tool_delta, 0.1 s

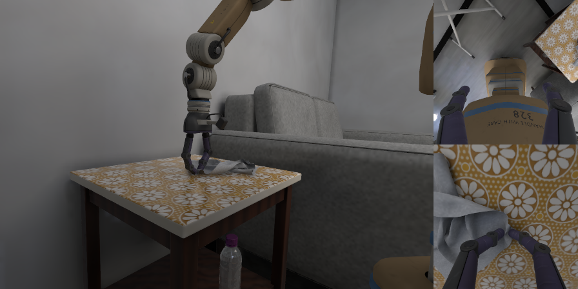R -47 135 608, 0 100 0, -63 0 -78, 6, tips 0 -10 146, 0 12 146. L 92 -268 116, 0 100 0, -9 0 100, 126, tips 0 75 146, 0 -74 147. Camera 650, 0 11 99, 100 -3 0

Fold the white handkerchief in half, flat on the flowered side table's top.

R500496501500500500494t500508496i500489496 L500500500
